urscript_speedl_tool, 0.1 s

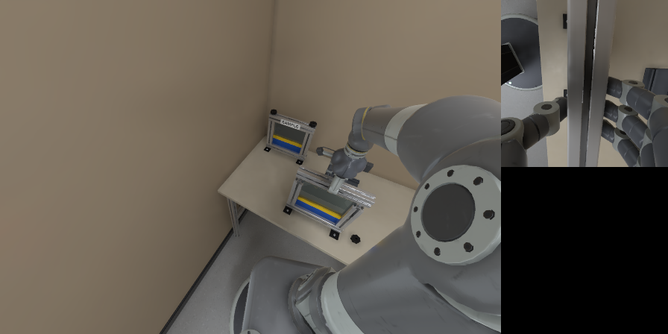R 318 526 371, 3 100 4, 52 -5 85, 33, tips 0 -28 175, 30 27 178, 0 28 177, -30 28 178. Base. Camera 821, 0 76 65, 100 0 0

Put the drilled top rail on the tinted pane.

speedl(in_tool([0.000, 0.000, 0.000, 0.00, 0.00, 0.00]), a=5)
rq_move(225)
set_thumb([0.000, 0.000, 0.000])
set_index([0.000, 0.000, 0.000])
set_middle([0.000, 0.000, 0.000])
set_ring([0.000, 0.000, 0.000])
set_base([0.000, 0.000, 0.00])
